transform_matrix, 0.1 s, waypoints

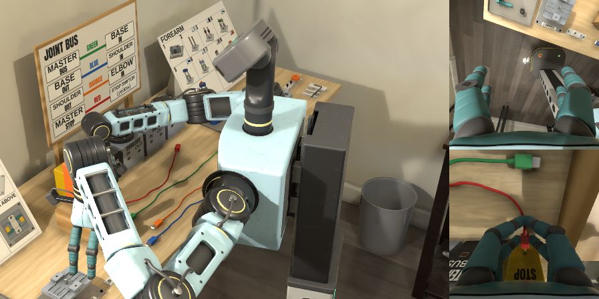R 518 -155 51, 0 0 -100, 29 96 0, 0, tips 19 -3 131, 19 6 133, -19 14 131, -19 -11 131. L 303 330 312, 0 0 -100, 0 -100 0, 112, tips 19 66 131, 19 -66 131, -19 -66 131, -19 66 131. Base. Camera -185 1251 1221, 20 -81 -55, -97 -25 2
right matrix: -0.956 0.293 -0.003 0.518 0.293 0.956 0.005 -0.155 0.004 0.004 -1.000 0.051; gripper: 0.000; thumb: 0.019 -0.003 0.131; index: 0.019 0.006 0.133; middle: -0.019 0.014 0.131; ring: -0.019 -0.011 0.131
left matrix: 1.000 0.000 -0.001 0.303 0.000 -1.000 0.000 0.330 -0.001 0.000 -1.000 0.312; gripper: 0.112; thumb: 0.019 0.066 0.131; index: 0.019 -0.066 0.131; middle: -0.019 -0.066 0.131; ring: -0.019 0.066 0.131
base: 0.000 0.000 0.000

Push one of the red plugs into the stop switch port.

right matrix: -0.959 0.284 0.004 0.522 0.284 0.959 -0.003 -0.156 -0.004 -0.002 -1.000 0.050; thumb: 0.019 0.022 0.114; index: 0.019 -0.034 0.102; middle: -0.019 -0.023 0.107; ring: -0.019 0.025 0.106
left matrix: 1.000 0.000 0.000 0.303 0.000 -1.000 0.001 0.330 0.000 -0.001 -1.000 0.312
base: 0.001 0.000 0.000
